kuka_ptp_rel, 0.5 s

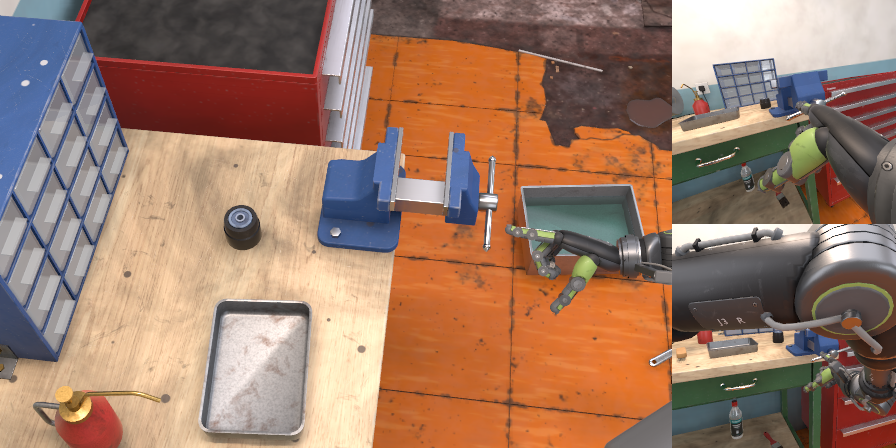R joints 152 77 -18 93 36 -54 -84, 443 -262 920, 10 86 -50, 95 7 31, 71, tips 16 -2 113, 28 131 87, 5 40 86, -12 37 83, -23 36 77. Torso joints 780. Camera 95 349 2057, 45 -32 -83, -61 -80 -3

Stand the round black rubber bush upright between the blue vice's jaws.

GRIP(83.5)
SET_index({index_x -2.5, index_y -30.9, index_z 24.0})
SET_middle({middle_x 2.2, middle_y 58.9, middle_z 28.7})
SET_ring({ring_x 0.1, ring_y 7.5, ring_z -17.6})
SET_little({little_x -2.7, little_y 5.5, little_z -18.3})
